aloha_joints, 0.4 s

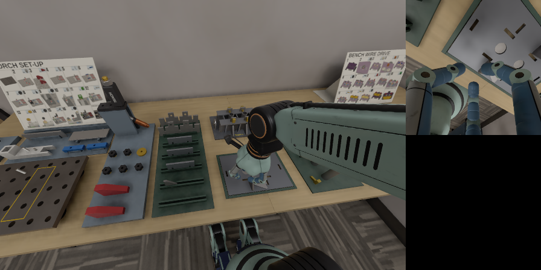R joints -9 -23 136 -3 56 92, 231 32 97, 1 -1 -100, 14 -99 1, 28, tips 0 -22 146, 19 11 146, -19 12 146. Torso joints 146. Base. Camera 60 199 536, 64 -9 -77, -14 -99 0
[-0.156, -0.402, 2.368, -0.051, 0.975, 1.609, 0.20, 0.000, -0.022, 0.146, 0.019, 0.011, 0.146, -0.019, 0.012, 0.146, 0.146, 0.000, 0.000, 0.000]

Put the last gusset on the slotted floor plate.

[-0.375, -0.349, 2.305, -0.088, 0.998, 1.544, 0.21, 0.000, -0.023, 0.146, 0.020, 0.011, 0.146, -0.019, 0.012, 0.146, 0.146, 0.000, 0.000, 0.000]
